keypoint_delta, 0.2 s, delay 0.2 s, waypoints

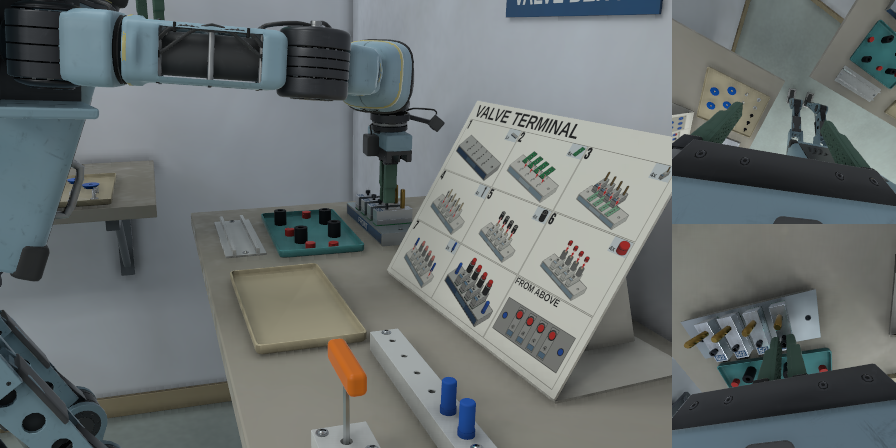R 93 302 1228, -1 100 3, 26 4 -97, 9. L -385 -10 1492, 0 100 0, 50 0 -87, 110. Base. Camera 381, 0 28 96, 100 1 0

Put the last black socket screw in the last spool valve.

R500512500502500491497500508 L500500500 B500500500
